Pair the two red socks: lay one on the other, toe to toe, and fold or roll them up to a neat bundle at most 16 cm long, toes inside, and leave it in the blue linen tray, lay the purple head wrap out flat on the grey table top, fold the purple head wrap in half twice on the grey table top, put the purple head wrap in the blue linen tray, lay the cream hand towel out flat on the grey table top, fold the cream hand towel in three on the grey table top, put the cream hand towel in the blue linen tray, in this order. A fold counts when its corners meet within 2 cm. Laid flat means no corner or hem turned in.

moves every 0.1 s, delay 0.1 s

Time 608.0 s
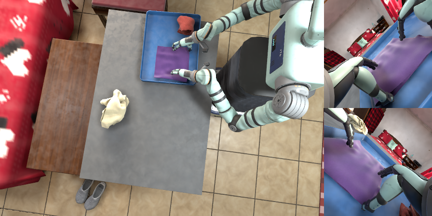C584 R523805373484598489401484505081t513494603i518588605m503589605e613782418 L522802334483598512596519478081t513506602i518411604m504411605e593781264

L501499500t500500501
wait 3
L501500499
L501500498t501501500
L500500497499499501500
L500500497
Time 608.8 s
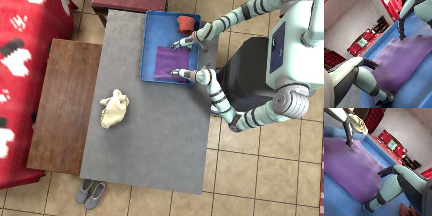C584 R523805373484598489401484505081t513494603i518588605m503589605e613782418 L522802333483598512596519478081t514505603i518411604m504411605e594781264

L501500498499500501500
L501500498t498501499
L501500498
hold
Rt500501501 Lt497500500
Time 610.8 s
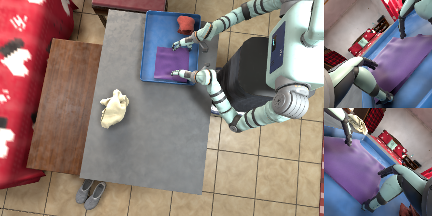C584 R523805373484598489401484505081t514494603i518588605m503589605e613782418 L522802332483598510596519479081t513505603i518411604m504411605e594782263

hold
hold
Lt500501499
Rt499501500
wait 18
Lt501500500
R500498500
R500494500
R501489502499499501500t500500501
R502486507t500497501
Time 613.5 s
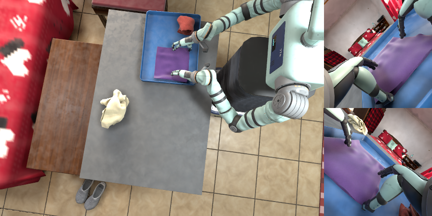C584 R523804373484598489401484505081t513494603i518588605m503589605e613782418 L522802332483598510596519478081t513506602i518411604m504411605e594782263

R503487511498500501500t500496500
R504490512498500501500t500496499
R504493512499500501500
R504496509499500501500
R503498505t500499500
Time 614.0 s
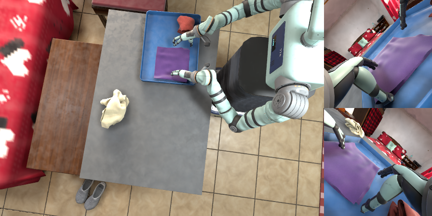C584 R524799378482597486402483504081t513490603i518588605m503589605e615781422 L522802332483598510596519478081t514506602i518411604m504411605e594782263

R501498502
hold
Lt500500501
hold
hold
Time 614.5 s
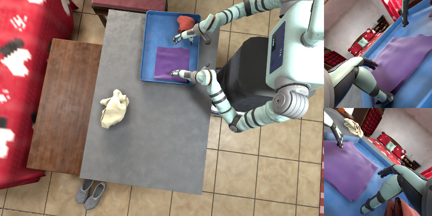C584 R525798380482597485402482505081t513489603i518588605m503589605e615781424 L522802332483598510596519478081t514506603i518411604m504411605e594782263

hold
Lt500501499
hold
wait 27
R500498497
R499498493500500499500
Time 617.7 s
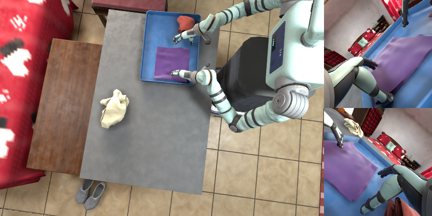C584 R525798380482597485402482505081t513489603i518588605m503589605e615781424 L522802332483598510596519478081t513506602i518411604m504411605e594782263

R499499490501500499500
R498500488502500499500
R498501487501500498500
R498501487501500498500
R498504489
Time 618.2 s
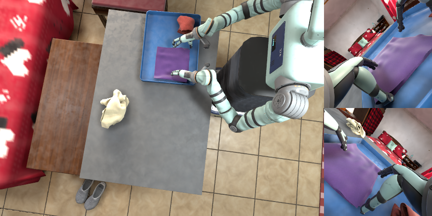C584 R524799374484598487401485504081t513489603i518588605m503589605e612782419 L522802332483598510596519479081t513506602i518411604m504411605e594782263

R498507492501500499500
R499509496
R500509499
R501507500
R500504500
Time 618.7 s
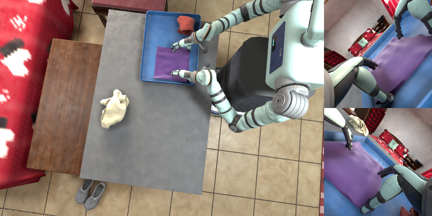C584 R523804371486598488401486504081t513489603i518588605m503589605e611782416 L522802332483598510596519479081t513506602i518411604m504411605e594782263

R500502500
hold
hold
Rt500501500
hold
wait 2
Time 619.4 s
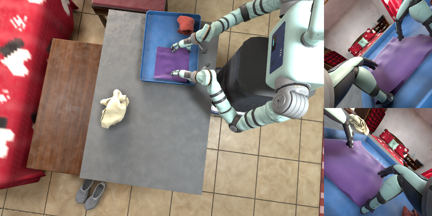C584 R522805371486598488401487504081t513489603i518588605m503589605e611782416 L522802332483598510596519479081t513506602i518411604m504411605e594782263

R501499500t500502501
hold
hold
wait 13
Rt499501500
hold
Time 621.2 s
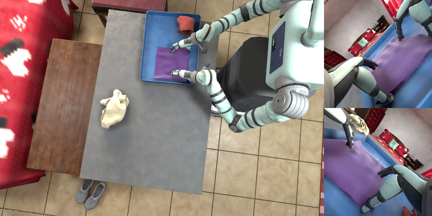C584 R523805371486598488401487504081t513490603i518588605m503589605e611782416 L522802332483598510596519479081t513506602i518411604m504411605e594782263

hold
hold
Rt500501500 L500499499
L500500498
L501500498
L501499497t499500500
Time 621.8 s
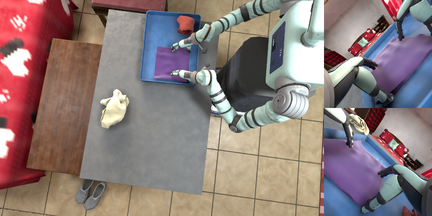C584 R523805371486598488401487504081t513489603i518588605m503589605e611782416 L522802332483598510596519479081t514506602i518411604m504411605e594782263

Rt500502500 L500499497499500500500
L500500498
Rt500502500 L500499498t498500500
Rt500502500
Rt500502500
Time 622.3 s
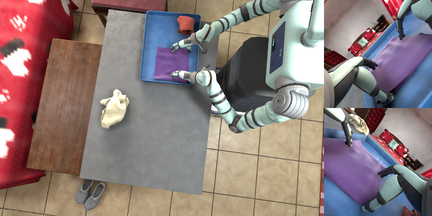C584 R522805371486598488401486504081t513491603i518588605m503589605e611782416 L522802331483598510596519479081t514506602i518411604m504411605e594781262

Rt499502500
hold
hold
hold
hold
hold
hold
hold
hold
hold
hold
Rt500501500
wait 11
Rt501500500
hold
hold
Rt499497501
Rt499496500
Rt499496500
hold
hold
hold
hold
hold
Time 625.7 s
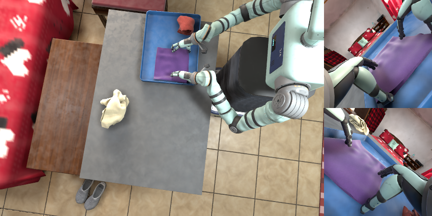C584 R522805371486598488401486504081t513489603i518588605m503589605e611782416 L522802331483598510596519478081t513506603i518411604m504411605e594781262

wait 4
R501494500 L502495499
R502489501500500501500 L502489499501501501500
R504485504499500502500 L501483500502501500500t500503501
R505484508499500502500 L499479501502500500500t500504501
R504486512499499502500e502497513 L498479502502500499500t500504501
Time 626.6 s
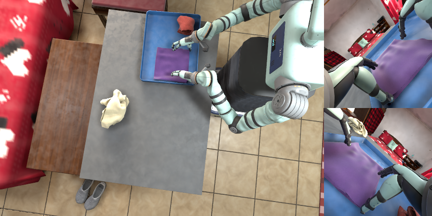C584 R523801372484598487401485504081t513489603i518588605m503589605e612782417 L522797331483598512596519478081t513508603i518411604m504411605e594781262

R504490515498499502500 L498482502
R503494513 L498486502501500499500
R502496509499500501500 L499491502
L500495500
hold
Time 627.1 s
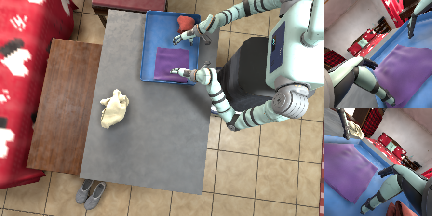C584 R524797378482597484402482504081t513489603i518588605m503589605e614781423 L520790332484598514596518478081t513510603i518411604m504411605e591781265

hold
hold
R498489504499500500500t500503501i500497501m500497500 L499488497501500501500
R494479508498499500500t500508501i500491501m500491500 L497476493502501503500e493495494
R490470511497498500500t500512501i500488500m500488500 L494465489503501505500
R487463514496498500500t500512500m500488500 L492458486504501506500
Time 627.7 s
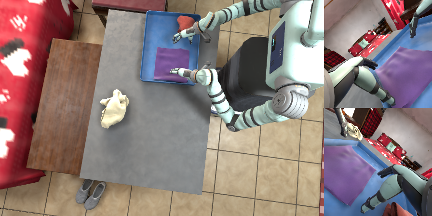C584 R523793380482597483402482503081t513492604i518584606m503586605e612780424 L520785330482597515595521478081t513510603i518411604m504411605e590780264

R485462516496498501500t500511500i500496498m500489500 L490456485504501506500
R484463516496498501500t500505500i500500499m500495500 L489455485504501506500
R483464517495498501500i500499500m500499500 L488455485504501507500e483486490
R482466519496499501500t500506500i500495500m500499500 L488455485505501507500
R481468519496499501500t500502500i500497500m500498500 L487456484505501506500
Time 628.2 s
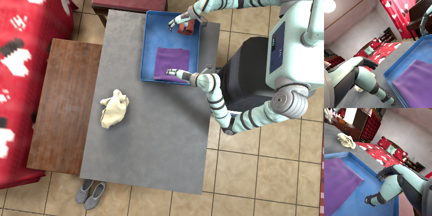C584 R514773388482595474402482501056t513506605i518575605m503573605e601772430 L513761322471593523592533478081t513510603i518411604m504411605e582774259

R480469520496498501500t500502500m500499500 L486456484505502506500
R480469521496499501500t500506500i500496500m500496500 L485456484505503506500
R479468521495499501500t500499500i500499500m500499500 L485456484506503506500
R477469520495499501500t500499500 L484457485506503506500
R477471520496499501500 L483457485506504506500
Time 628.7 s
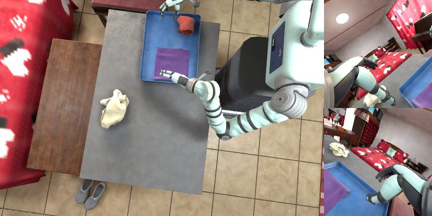C584 R502756399482592466402481500046t513511605i518570605m503570605e591760435 L505737314463587534586546478081t513510603i518411604m504411605e573764254

R476472521496499501500 L483458485506504506500
R475474521496499501500 L482459485506504506500
R474474522496499501500 L481459485507505506500
R473475522496499501500 L481459484507505505500e486481501
R474477522497499502500 L482461485506505505500
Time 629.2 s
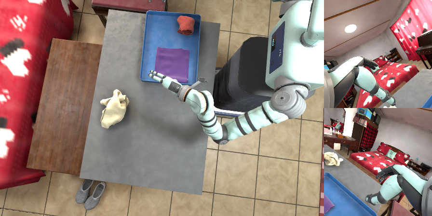C584 R487742410483589457402480498050t513509605i518571605m503570605e580745436 L494714306458578547579557477081t513510603i518411604m504411605e564752249

R476480520497499502500 L483465487506505505500
R482485515498500501500 L488473490505504504500
R489491509499501501500 L493482494503502503500
R495495505 L497490497
hold
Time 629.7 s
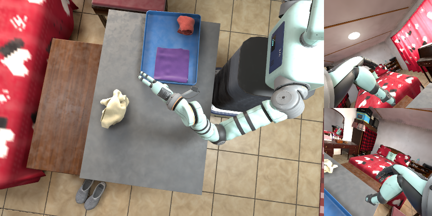C584 R475733419483586452402479498050t513509605i518571605m503571605e571731433 L485697300457570557573564476081t513510603i518411604m504411605e559743250

L502499500500500500500
R502499499500500500500
L501499500
hold
B500505500
B500514500
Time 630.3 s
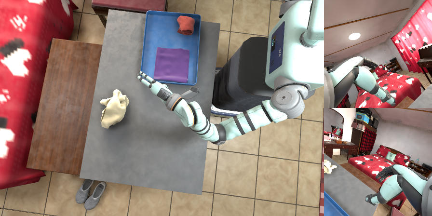C584 R474733419482586452402479498050t513509605i518571605m503571605e571730433 L485697300457570557573565476081t513510603i518411604m504411605e559743250

B500523500
B500532500
B501541500
B501548500
B500555500
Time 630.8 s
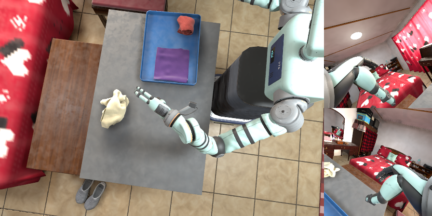C584 R472732402482586452402479498050t513509605i518571605m503571605e569730419 L483697283457570557573565476081t513510603i518411604m504411605e557743235

B500560500
B501563500
B501566500
B500567500
B500566500
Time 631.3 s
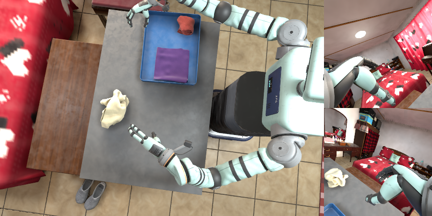C584 R467733368482586452402479498050t513509605i518571605m503571605e565730385 L478697248457570557573565476081t513510603i518411604m504411605e552743202

B500565500
B500561500
B501556500
R502499503 B501550500
B500543500
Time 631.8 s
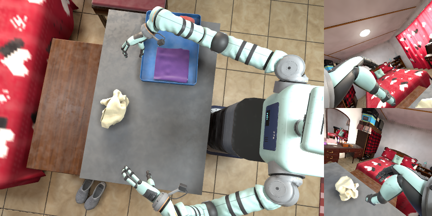C584 R463732334482586452402479498050t513509605i518571605m503571605e560730351 L473697214457569558573565477081t513510603i518411604m504411605e547743168

B500535500
B500526500
B500516500
B500507500
hold
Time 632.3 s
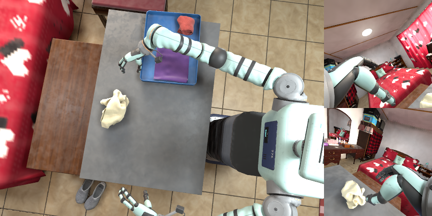C584 R461732319482586452402479498050t513509605i518571605m503571605e558730334 L471697199457569558573565477081t513510603i518411604m504411605e545743151

hold
hold
hold
hold
hold
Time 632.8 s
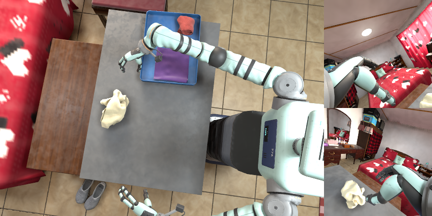C584 R461733320482586452402479498050t513509605i518571605m503571605e558730333 L471697200457570557573565476081t513510603i518411604m504411605e545743150

hold
hold
R502500500 L501500501
R501505500e498505500 L501505500e501501491
R501512500e497513502 L500511499e501504483
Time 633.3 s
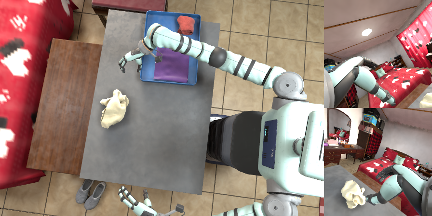C584 R461733320482586452402478498050t513509605i518571605m503571605e558730334 L471697200457570557573565476081t513510603i518411604m504411605e545743150

R500518499e496521504 L500517499e500509483
R500522500500500499500e496524505 L500521500500500499500e500513483
R500525501e497527506 L500526501e501516484
R501522501e497527506 L501522501e499517487
R502520500e497527506 L501519500e498517490
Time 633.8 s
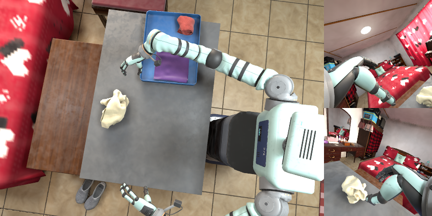C584 R460746320483586452402480498050t513509605i518571605m503571605e557743336 L470711200457570557574563476081t513510603i518411604m504411605e546749140

R502519500e496526506 L501519500e497516491
R501519500e496525506 L501519500e497516491
R501519500e496525507 L501519500e497516491
R501517500e495524507 L501517500e496516492
R502518500e495525507 L502518500e496516492
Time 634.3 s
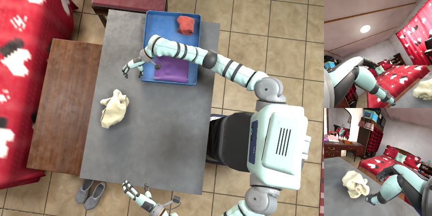C584 R460758320483586452402480498050t513509605i518571605m503571605e556758341 L470722200457570557573564476081t513510603i518411604m504411605e545758134

R502518500e496525508 L502519500e497516492
R502517500e495523508 L502517500e496515492
R502517500e495522508 L502516500e496514492
R502517500e496522509 L502517500e497513491
R502516499e496521510 L502516500e498512491
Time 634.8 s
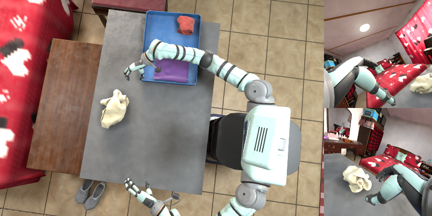C584 R460770320483586452402480498050t513509605i518571605m503571605e554772346 L470733200457570557573564476081t513510603i518411604m504411605e544766129

R502514500e496519511 L503515499e498510491
R502509500e495516512 L503510500e498507491
R503503500500500501500e497510510 L503504500500500501500e499501492
R503498500 L504499500e502495494
R503495500e500497502
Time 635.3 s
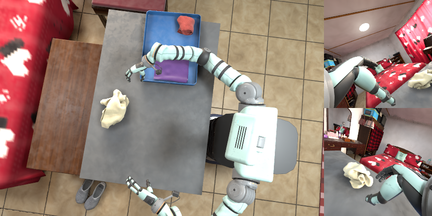C584 R460775320482586453402479499050t513509605i518571605m503571605e553781353 L471740200457570557573564476081t513510603i518411604m504411605e544769123

L503498499
R501501500
hold
R499501500499500500500t500502500i500497500m500497500
R494503502497501500500t500503500i500498500m500499500
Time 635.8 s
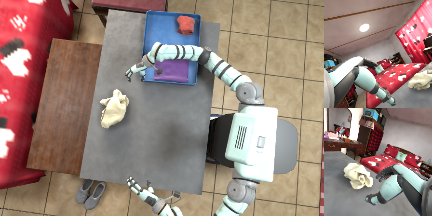C584 R461775320482586452402479498050t513509605i518571605m503570605e553780354 L471739200457570557573564476081t513510603i518411604m504411605e545768122

R487505503495502500500t500507500i500495500m500498500
R479509503492503499500t499500500i500499500
R474512502490504499500t500504500i500497500m500498500
R473515501490504500500t500499500i500499500
R473516499490504500500
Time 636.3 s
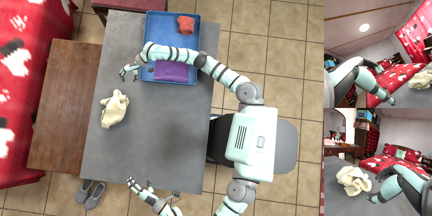C584 R450780320481579442402481506042t513513605i518567605m503568605e548781349 L471739200457570557573564476081t513510603i518411604m504411605e545768122

R474519498491504500500m500499500
R476520497493504500500i500501500
R480523495495504501500
R483524492496503501500
R488523489
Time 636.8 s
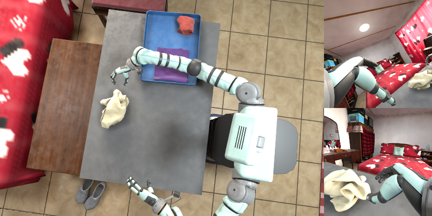C584 R436791318478570432403482514042t513512605i518567605m503567605e541782338 L471739200457570557573564476081t513510603i518411604m504411605e545768122

R492519486
R496514488
R499508492
R501503495
hold
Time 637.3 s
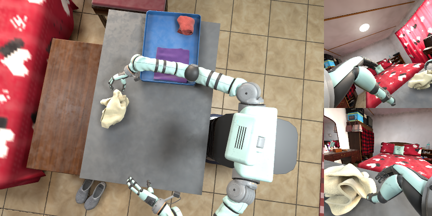C584 R432800312477569432403483515042t513512605i518567605m503567605e538784332 L471739200457570557573564476081t513510603i518411604m504411605e545768122

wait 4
R503498500
hold
hold
hold
R502498500e498494499
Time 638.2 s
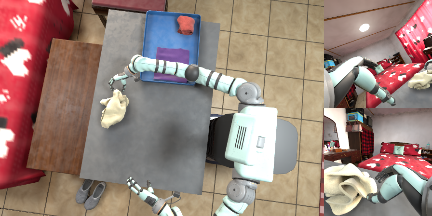C584 R432800312477569432403482515042t513512605i518567605m503567605e538785332 L471739200457570557573564476081t513510603i518411604m504411605e545768122

Re500489505
Re500486509
Re500486509
Re499486507
Re499485505
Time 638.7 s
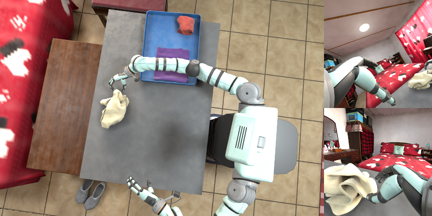C584 R432800312477569432403483515042t513512605i518567605m503567605e539780336 L471739200457570557573564476081t513510603i518411604m504411605e545768122

Re498485504
Re498486502
hold
Re497495497
hold
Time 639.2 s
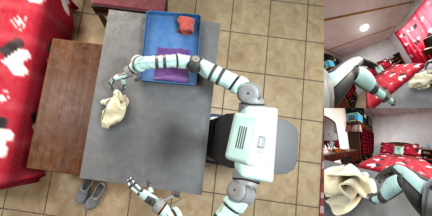C584 R432800312477569432403482515042t513512605i518567605m503567605e540773340 L471739200457570557573564476081t513510603i518411604m504411605e545768122

hold
hold
R502500497
R502502495
R502502495
R502502495
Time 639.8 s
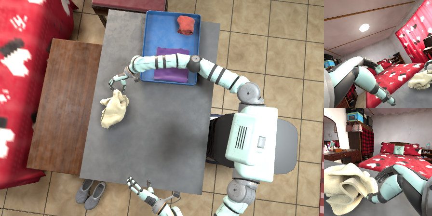C584 R432801311477569432403483515042t513512605i518567605m503567605e540772340 L471739200457570557573564476081t513510603i518411604m504411605e545768122

R502502495
R502501495
R502500497
hold
hold
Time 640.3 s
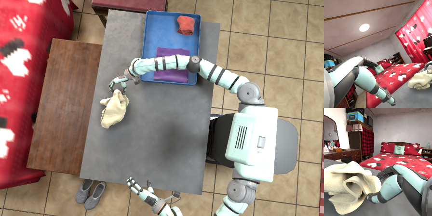C584 R432803309477569432403483515042t513512605i518567605m503567605e540773340 L471739200457570557573564476081t513510603i518411604m504411605e545768122

hold
Rt500505500i500495500m500495500
hold
R502498500501500501500t500505500i500495500m500495500
Rt500505500i500495500m500495500
R502497500t500504500i500495500m500495500
Rt500504500i500495500m500495500
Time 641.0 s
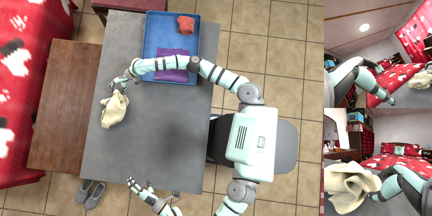C584 R432803309476570432403482515032t513517605i518561605m503561605e540773340 L471739200457570557573564476081t513510603i518411604m504411605e545768122

Rt500505500i500495500m500495500
Rt500505500i500495500m500495500
R501498500t500505500i500495500m500495500
Rt500505500i500495500m500495500
Rt500505500i500495500m500495500
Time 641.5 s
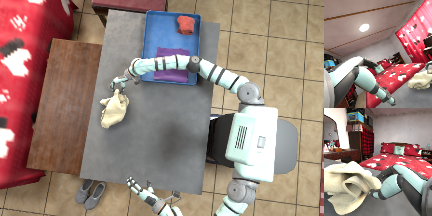C584 R432802309476570432403482515017t513524605i518554605m503553605e540773340 L471739200457570557573564476081t513510603i518411604m504411605e545768122

Rt500505500i500495500m500495500
Rt500506500i500495500m500495500
Rt500506500i500495500m500495500
Rt500506500i500494500m500495500
Rt500506499i500494499m500494499
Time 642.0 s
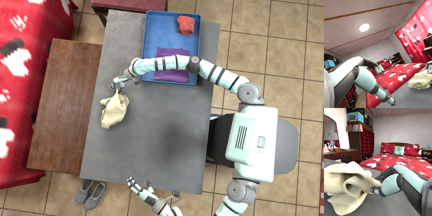C584 R432802309476570432403482515003t513531605i518547606m503546606e540773339 L471739200457570557573564476081t513510603i518411604m504411605e545768122

Rt500508499i500493498m500493499
Rt500505498m500495499
Rt500511497i499494498m501496498
Rt501517495i498491497m501494497
Rt501520493i498489496m501494496
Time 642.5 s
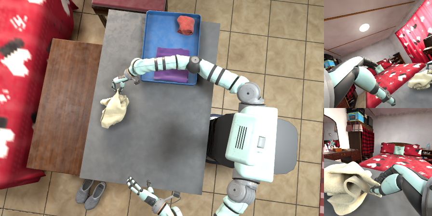C584 R432802309476570432403482515002t513530606i518544606m503544607e540773339 L471739200457570557573564476081t513510603i518411604m504411605e545768122

hold
hold
hold
R504489499501500500500 L502499501501501500500t500493501i500510501m500505500
R506479498503500500500 L502499501502502499500t500487501i500516501m500511500
R508469497506501501500 L502500501503502498500t500487501i500515501m500512500
